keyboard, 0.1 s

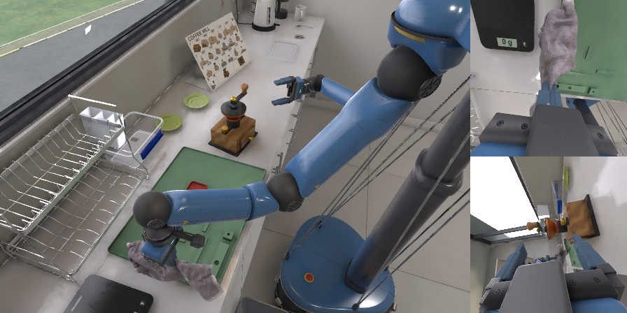R 189 728 1108, -93 0 -38, 0 100 0, 94. L -161 714 332, 0 100 1, 40 0 92, 4. Base. Camera 1737, 1 71 70, 100 -1 0

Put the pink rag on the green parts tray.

L> a5 w12 q1 x4
